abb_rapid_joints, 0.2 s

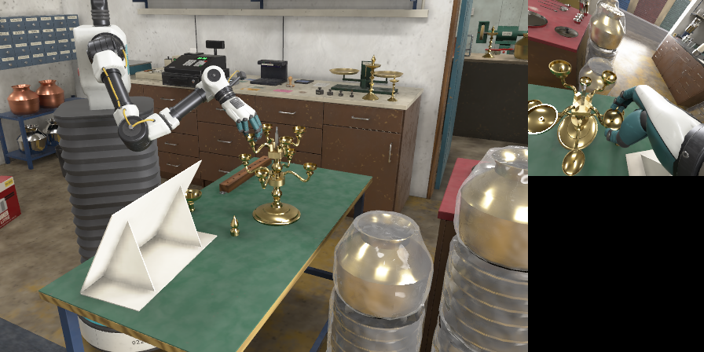R joints 14 41 114 12 -95 72, 474 -459 315, 25 10 -96, 48 -87 4, 38, tips 15 19 124, 24 72 125, 6 72 125, -10 43 56, -22 42 51. Torso joints 395. Base. Camera 199 -1879 740, 20 91 -37, 98 -22 -1
MoveAbsJ [13.6,41.2,113.6,12.3,-94.9,72.5], vmax, fine, tool0;
g_MoveTo 37.9;
Set_thumb [15.1,19.3,124.2];
Set_index [23.8,71.8,125.2];
Set_middle [6.3,72.4,125.1];
Set_ring [-10.0,43.1,55.9];
Set_little [-21.7,41.6,51.0];
Set_torso [395.1];
Set_base [0.0,0.0,0.0];

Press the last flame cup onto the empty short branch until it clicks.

MoveAbsJ [13.7,40.6,113.2,12.0,-94.7,72.1], vmax, fine, tool0;
g_MoveTo 23.3;
Set_thumb [16.0,24.8,123.2];
Set_index [23.3,69.3,125.2];
Set_middle [6.3,69.9,125.0];
Set_ring [-10.1,43.3,55.7];
Set_little [-21.0,40.8,51.9];
Set_base [0.1,0.0,0.0];
